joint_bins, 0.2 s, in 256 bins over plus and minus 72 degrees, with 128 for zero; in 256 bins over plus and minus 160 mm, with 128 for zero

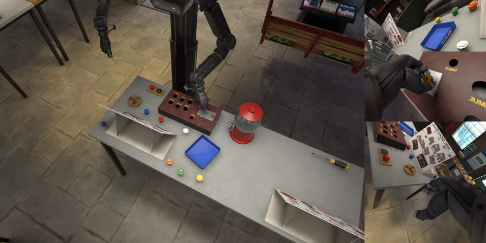R joints -13 63 -12 115 66 -45 -17, 396 -298 1013, 0 0 -100, 76 65 0, 50, tips 13 8 104, 20 71 106, 5 71 105, -8 34 56, -18 33 50. L joints 0 41 -21 91 1 -69 83, 439 417 901, 1 1 -100, -57 -82 -1, 18, tips 13 -23 104, 20 -53 105, 5 -54 105, -8 -36 47, -18 -35 42. Torso joints 940. Base. Camera 1252 720 2090, -47 -25 -84, -48 88 0

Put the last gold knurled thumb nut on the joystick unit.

128 128 128 128 128 128 128 159 128 128 128 128 128 128 128 128 128 128 128 128 128 128 128 126 124 134 128 125 128 123 10 128 128 128 128 128 128 128 128 128 128 128 128 128 128 128 128 128 128 128
